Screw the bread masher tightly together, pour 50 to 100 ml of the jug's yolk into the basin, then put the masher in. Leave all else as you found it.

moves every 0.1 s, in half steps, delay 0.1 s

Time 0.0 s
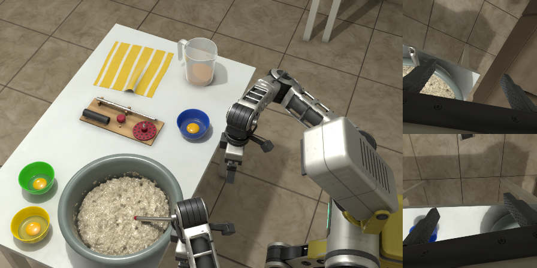C553 R532803449500600500480500402110e564780505 L502794375500600500479500402110e525770315

hold
R500496500 L500496500
R500484500e500484500 L500484500e500484500
R500466500e500466500 L500466500e500466500
R500454500e500456500 L500454500e500456500
R500448500e498452499 L500446500e500452503
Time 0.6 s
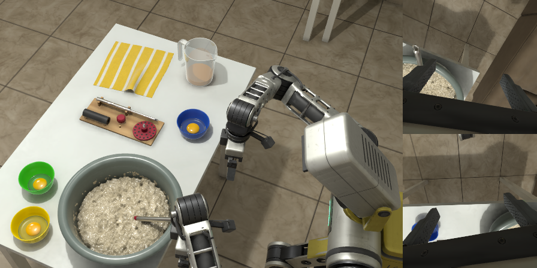C553 R532798449500600500480500402110e564776505 L502788375500600500479500402110e525766315

R500452500e498456499 L500452500e500456503
R500460500e500462500 L500462500e500462500
R500462500e500462500 L500464500e500462500
R500464500e500462500 L500464500e500462500
R500464500e500462500 L500464500e500462500
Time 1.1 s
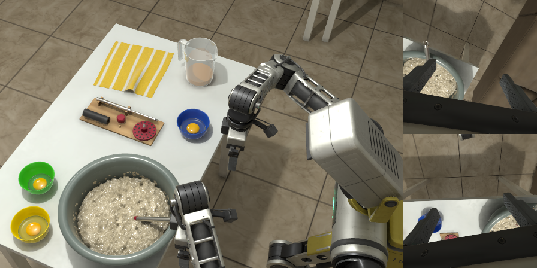C553 R532785449500600500480500402110e564764504 L502776375500600500479500402110e525755315

R500464500e500462500 L500464500e500462500
R500470500e502466501 L500470500e500466497
R500484500e502478501 L500484500e500478497
L500496500
hold
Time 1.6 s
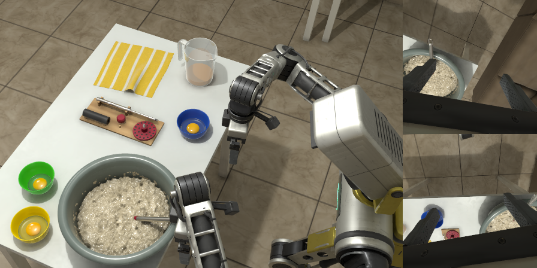C553 R532778449500600500480500402110e564755505 L502769375500600500479500402110e525746315

hold
hold
hold
B502500496
B507500487
B514500476
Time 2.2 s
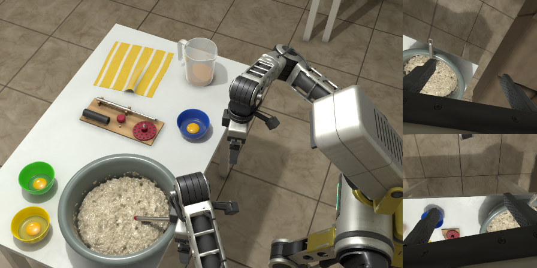C553 R532778449500600500479500402110e565755505 L502769376500600500479500402110e525746315

L497500503 B521499464
B527499454
R500502503 B532498445
B536498438
L500500503 B540498431
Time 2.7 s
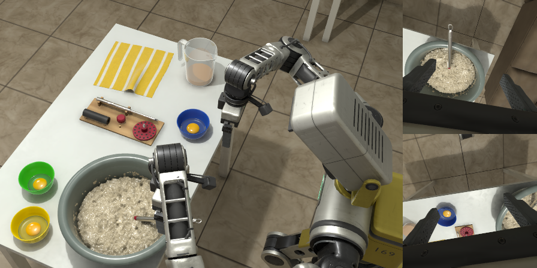C553 R529778464500600500465500406110e570755515 L488769396500600500465500407110e503745333

B542497426
R502500501 B543497424
B544497423
B544497424
B542497427
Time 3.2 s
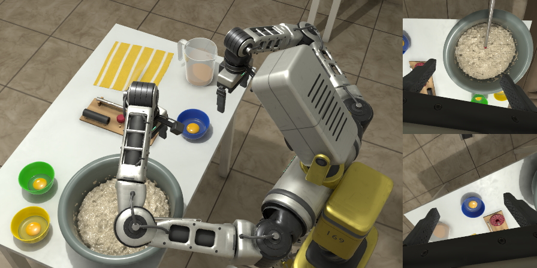C553 R531778494500600500440500420110e584755531 L472769440500600500440500420110e468745375

B539497431
B536498437
R500498500 B532498444
B527499453
B521499464
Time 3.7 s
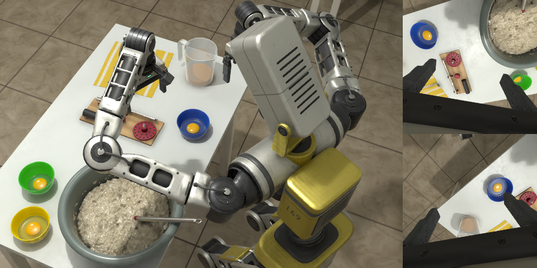C553 R539778519500600500422500437110e600755542 L469769482500600500422500438110e449745420

R500500497 L500500497 B514500475
B508500486
R497500497 L498500496
hold
hold
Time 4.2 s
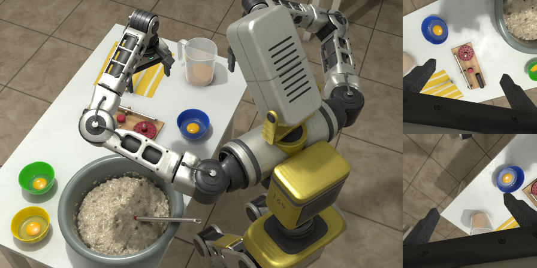C553 R543778527500600500417500444110e605755544 L470769495500600500417500445110e445746436

hold
hold
R479514497493512502460e496490499
R457528492485524503460e489482498
R446532493482528503460e486482498
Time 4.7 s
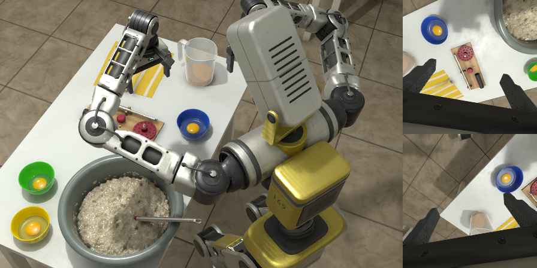C553 R541780526499600498415498447102e605754544 L470769495500600500417500444110e445746435

R443532493480530504472e479484497
R440530493480532504500e470496498
R436530495482532503500
R436530495483530501500
R435530496483530501500
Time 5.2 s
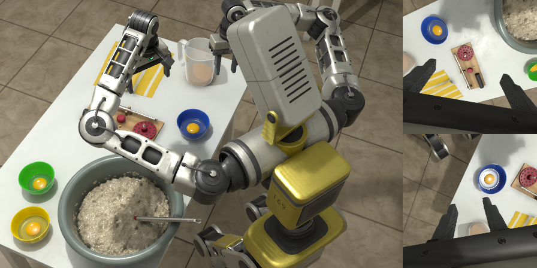C553 R524788525494598481404489474044e597752544 L470769495500600500417500444110e445746435

R432530496482532503500
R432530496483532504500
R430532495485530503500
R429532497483530501500
R429534497483532501500
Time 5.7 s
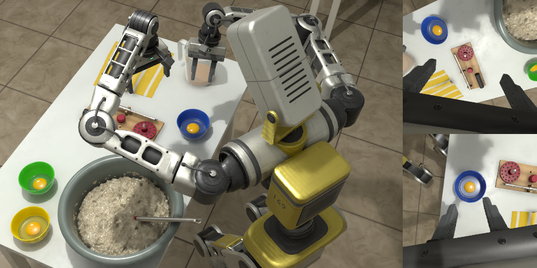C553 R506797524485594468401486505044e585759542 L470769495500600500417500444110e444746435

R429536497483532501500
R429540494484532500500
R429542494484532500500
R431546494485532503500
R433550492485532503500
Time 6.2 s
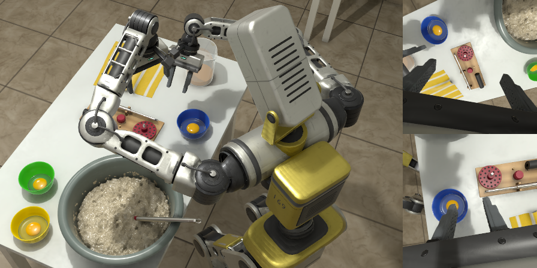C553 R486807522475588459407491537044e571766537 L470769495500600500417500444110e444746435

R435556489483530501500
R441560486482530503500
R448564484483530504500
R455566482486528504500
R468560483490520502500
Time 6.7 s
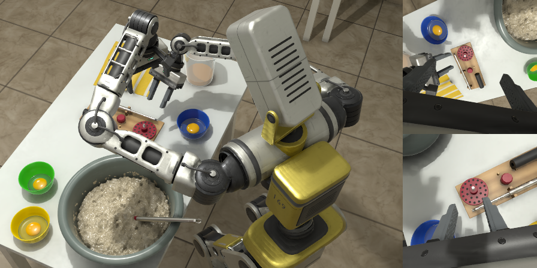C553 R469823519461580454422498563044e561776529 L470769495500600500417500444110e444746435

R479548485493512502500
R489526491
R497508497
hold
hold
R492518488
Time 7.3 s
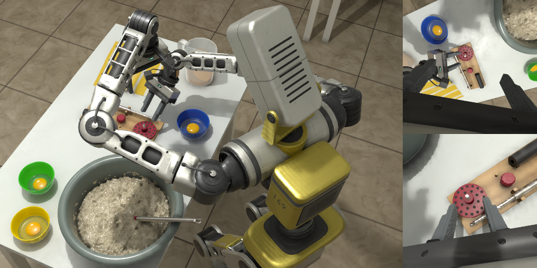C553 R464833516455577454429500570044e559782525 L470769495500600500417500444110e444746435

R484534476
R483538474
R486534483
R489532488
R491528489
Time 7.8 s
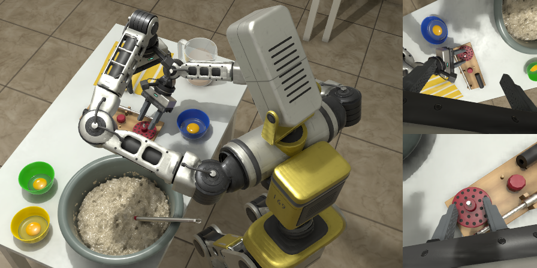C553 R461841511455577454429500570044e554786520 L470769495500600500417500444110e444746435

R495518493
R498506499
hold
R500498500500500500460
R500500500500500500460
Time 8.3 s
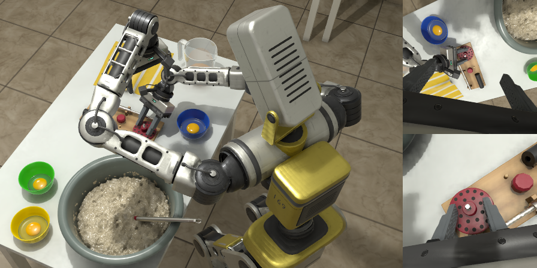C553 R460845510455577454429500570044e552787517 L470769495500600500417500444110e444746435

R500500500500500500460
R500500500500500500490
R500500500500500500490
R500500500500500500490
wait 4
R500472500 L500500500500500500460
R500442503500502500500 L500500500500500500460
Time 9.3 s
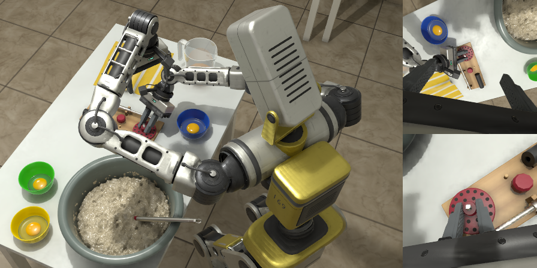C553 R460844510455577454429501570021e552787517 L470769495500600500417500444110e444746435

R508424512500510500500 L500500500500500500460
R516422524500522500500 L500500500500500500460
R536432544500530500500 L500500500500500500466
R555450558499534502500
R570468566499532502500
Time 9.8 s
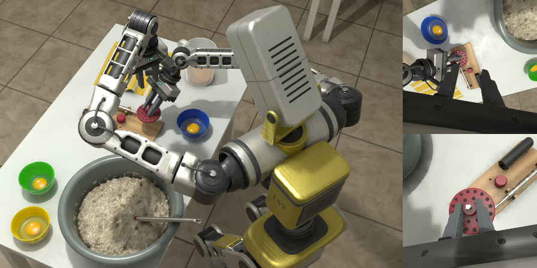C553 R465825517448577464443500582021e563779530 L470769495500600500417500444036e444746435

R578480562498530499500
R584488556498530499500
R587494552500528500500e600482531
R591502547500528500500e602482522
R594508541500528500500
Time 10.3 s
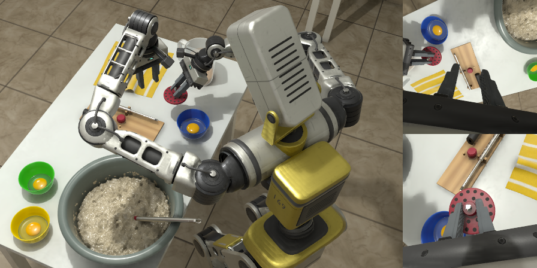C553 R488821533439577481469499595021e591775542 L470769495500600500417500445036e444746435

R595518534498530499500
R591532529498532499500
R575552520500530500500
R559566511500528500500
R537566506500524500500 L500500500
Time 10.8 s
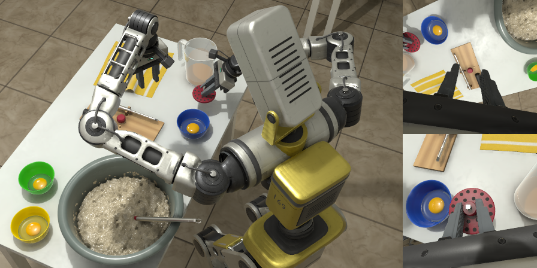C553 R511831541436577498497500600021e616774542 L470769495500600500417500445036e444746435

R519560503500518500500
R506550502498510499500
R502540501500504500500 L499504502500498500500
R502532501500502500500 L490524512502490504500e498496493
R500524500 L479548527503482508500e499488492
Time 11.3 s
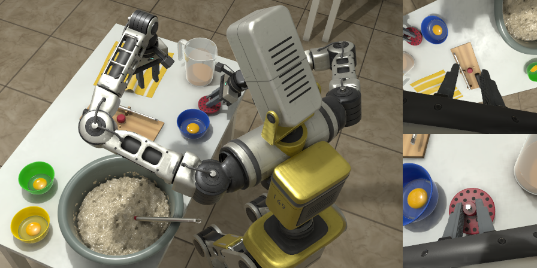C553 R515844542436577506509500600021e620782540 L470769495500600500417500444036e444746435

R500512500 L470566538505476510500e501484493
R500504500500500500515 L463578542506474511500e502496501
R503504500500500500513 L458584546506474511500e501516511
R500502500500500503500 L458586548508476509500e501530520
R499500502502500513500 L458586551508480509500e505532525
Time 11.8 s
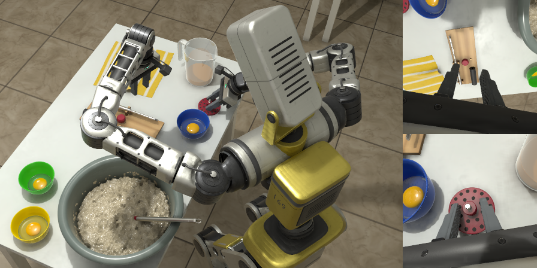C553 R515847542436576506509500600034e620783539 L460790506490599504433496426036e445745435

R497498500503500524500 L458586551508482509500
R497496500502500528500 L457584553506482511500
R497496500502500531500 L456582554509482511500
R499498502502500531500 L454578556511482512500
R500498500502500528500 L454576556511484512500
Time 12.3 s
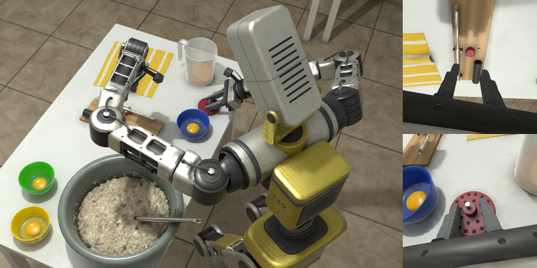C553 R515846542422562507509500600034e626788536 L450810519481598507446496416036e447755444

R500498500501500520500 L456574554512486513500
R500498500501500508466 L458570551515486513500
L468560541515490513500e519530521
L479550527515494510500e511522515
L491528513510496506500
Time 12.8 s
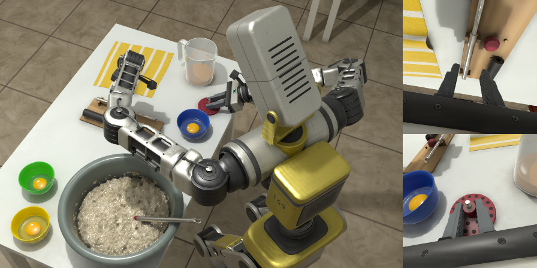C553 R515846542414550508509500600021e630793532 L438831533467593516458501409036e454765453

hold
hold
L500500500
L499500502
hold
hold
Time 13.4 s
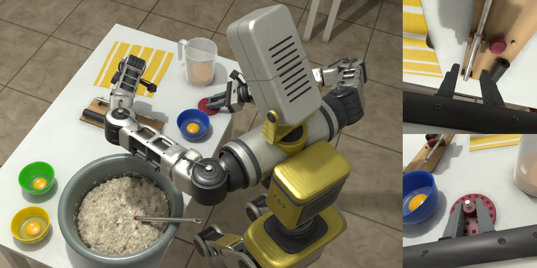C553 R515846542414550508509500600021e630793532 L437833535465592519459503409036e454767454

hold
L494522500500498500494
L487544502
L489548504500498500500
L495540503
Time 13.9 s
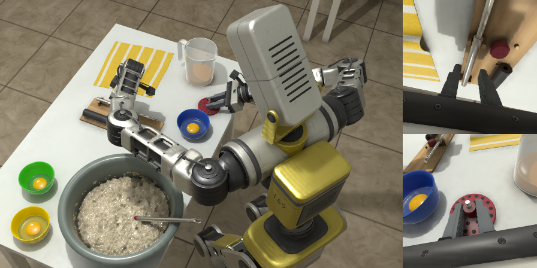C553 R515846542414550508509500600021e630793532 L435839535465592518460503408030e455770455

L499536502
L500532500
L502518501
hold
L500500500
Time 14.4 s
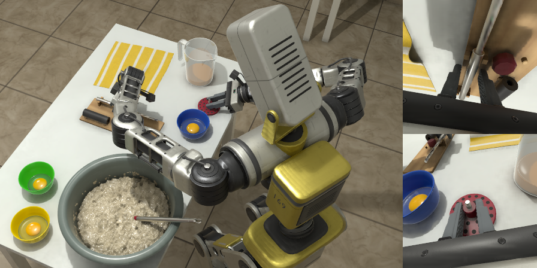C553 R515846542414550508509500600021e630793532 L435847535465592518461503408030e458775457

L500500500500500500470
hold
hold
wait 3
L500472500
L501442498500500497500
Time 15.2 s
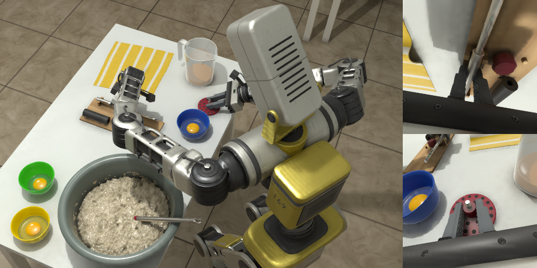C553 R515846542414550508509500600021e630793532 L435847535465592518461503408013e458775457

L508432499499496486500
L518440500498494475500
L531450501498492466500e497474503
L546460502497492463500
L559470506497492463500
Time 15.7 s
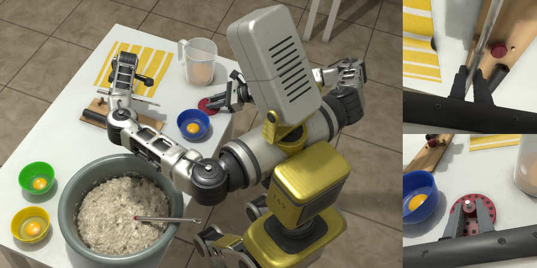C553 R515846542414550508509500600021e630793532 L439832535481597516466508406013e455768455

L569476506496490462500
L577482506494490464500
L586484508496490465500
L591486507496490465500
L594488510496490462500
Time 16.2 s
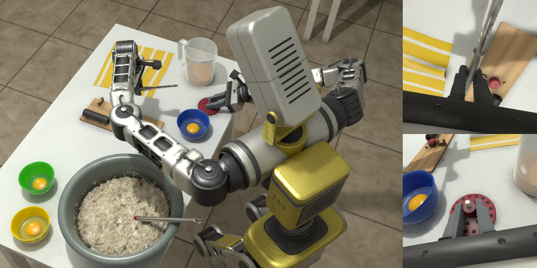C553 R515846542414550508509500600021e630793532 L458825537513598512478515403013e458768458

L597486510496490462500
L597486510494490464500e515512513
L598484508494492464500e515512513
L597484510493492462500e518516510
L593482509493492462500
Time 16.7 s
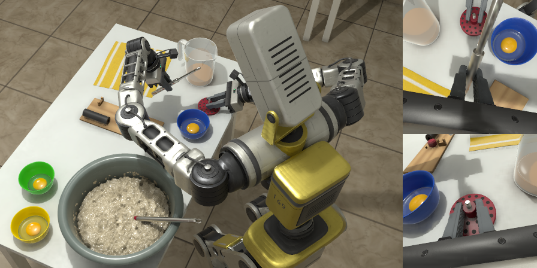C553 R515846542414550508509500600021e630793532 L485821539545589510493515401013e462772461

L587482509494492464500
L582482510494492464500
L574482509493494462500
L566484507493496462500
L557486504493496462500
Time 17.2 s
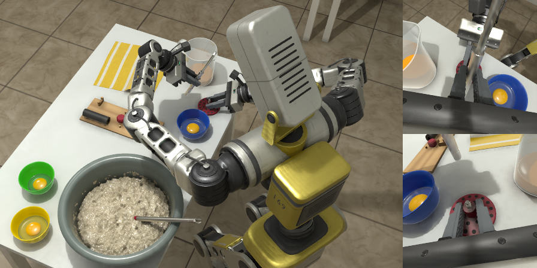C553 R515846542414550508509500600021e630793532 L509817541573568509504508400013e467779465

L544490504493496462500
L531496503494498464500
L517514502497500473500
L507530498497500485500
L501522498
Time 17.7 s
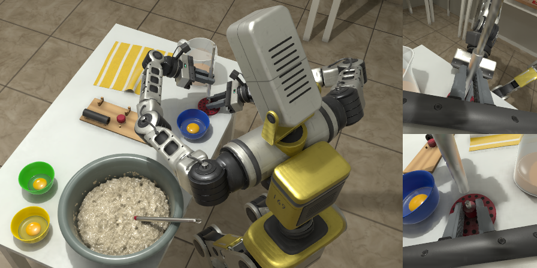C553 R515846542414550508509500600021e630793532 L519816542591542507508501400013e474786467

L500506500
L500500500
hold
hold
L500502500
L500504497
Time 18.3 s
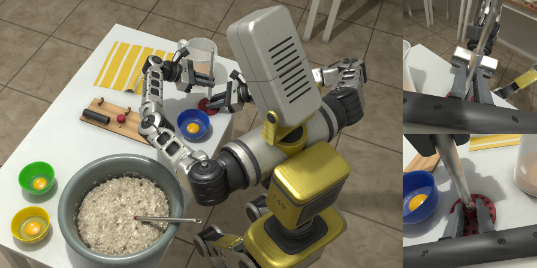C553 R515846542414550508509500600021e630793532 L520819542592540507508500400013e476788467

L500508497
L500508500
L502508501
L500508500
L500508500
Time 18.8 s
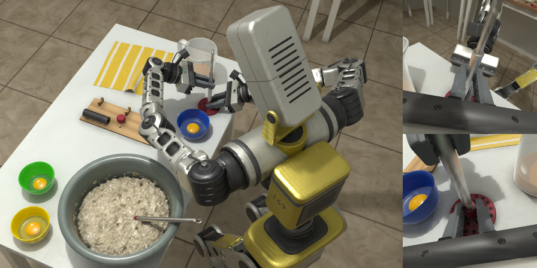C553 R515846542414550508509500600021e630793532 L520821542592540507508500400013e477788467

L500506500
L500506500
hold
L500502500500500500500
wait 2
L500502500500500500523
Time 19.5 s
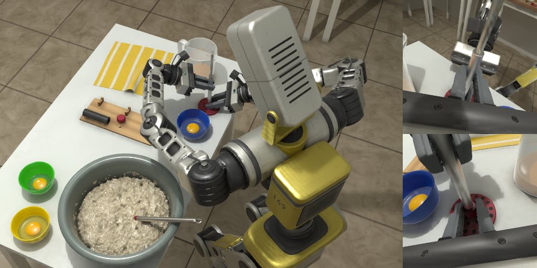C553 R515846542414550508509500600021e630793532 L520822542592539507508500400013e477789467

hold
hold
hold
L487494500
L464484498
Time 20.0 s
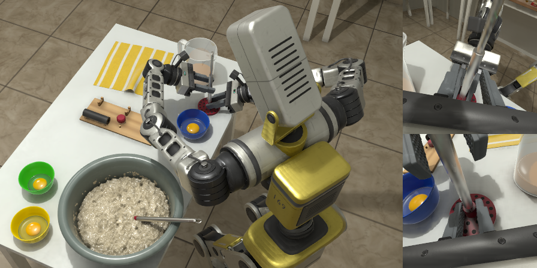C553 R515846542414550508509500600021e630793532 L520822542592539507508500400036e477789467

L450476497499500507500
L451474495497502521500
L461468496495502530500
L473460498495502533500e471450496
L484450500496502536500
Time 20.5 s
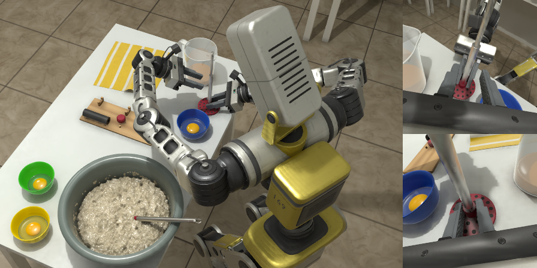C553 R515846542414550508509500600021e630793532 L509816541586551506507499400036e472782467

L494438500496502536500
L503432500497502534500
L508430499497502534500
L514428502497502534500
L519426503497502534500
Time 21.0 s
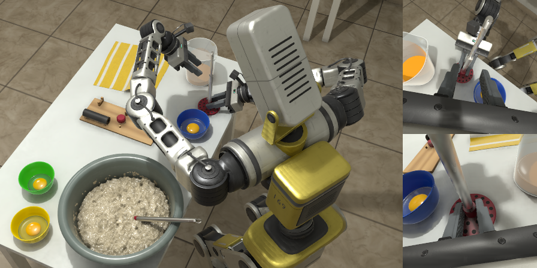C553 R515846542414550508509500600021e630793532 L507801541567574503506498400036e469766468

L521430503498502536500
L524436502498502536500e544426519
L526444501498502536500
L523452501498500536500
L519468503498500536500
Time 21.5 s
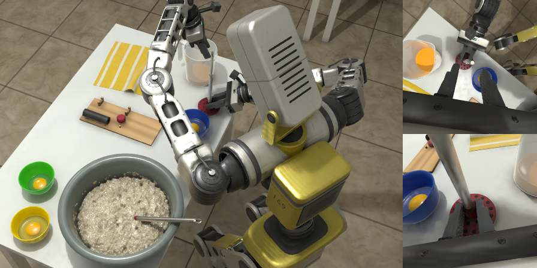C553 R515846542414550508509500600021e630793532 L513781542535594500505498400036e479747473

L514486502500500534500
L510506501501500533500
L503526500501500530500
L500528500500498521500
hold
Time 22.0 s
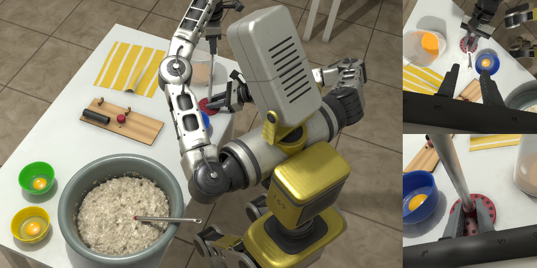C553 R515846542414550508509500600021e630793532 L517778542507600500506500400036e490740476

hold
L500500500
hold
L500512500500500500490
L500530500
L500540500
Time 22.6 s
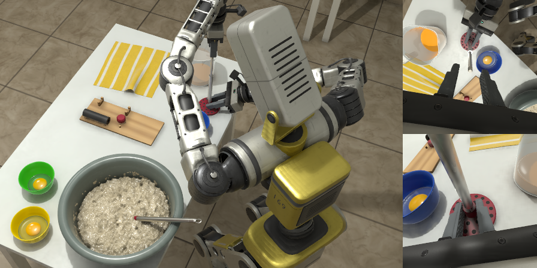C553 R515846542414550508509500600021e630793532 L517782542500600500507500400034e490741476

L501540498
L500536500
L500532500
L500524500
hold
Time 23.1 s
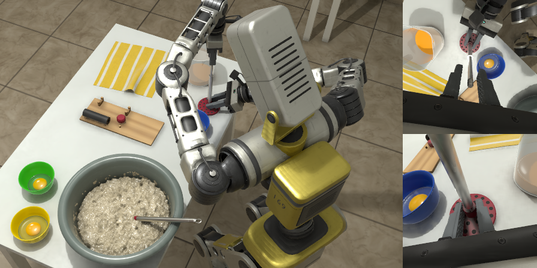C553 R515846542414550508509500600021e630793532 L517792542500600500507500400026e487746476

hold
L500500500500500500474
hold
hold
hold
